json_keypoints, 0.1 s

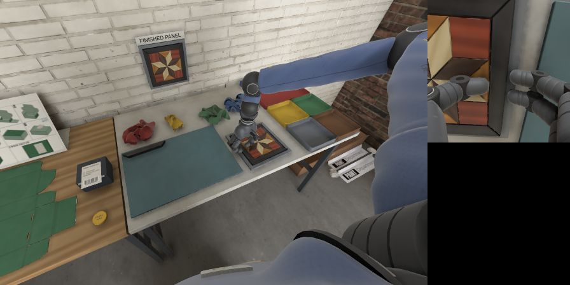R 653 -359 827, 0 0 -100, -16 99 0, 26, tips 0 -25 158, 15 24 160, -15 24 160. Camera 131 -32 1537, 63 -21 -74, -31 -95 0
{"arm": {"points": [653.8, -358.7, 947.2, 656.9, -381.5, 827.2, 649.7, -336.1, 827.2], "thumb": [0.0, -24.9, 158.5], "index": [15.2, 23.7, 160.0], "middle": [-15.2, 23.6, 160.2]}}

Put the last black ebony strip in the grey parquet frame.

{"arm": {"points": [653.2, -358.7, 960.9, 656.3, -381.5, 840.9, 649.1, -336.0, 840.9], "thumb": [0.0, -24.6, 158.5], "index": [15.2, 23.8, 160.0], "middle": [-15.2, 23.7, 160.1]}}
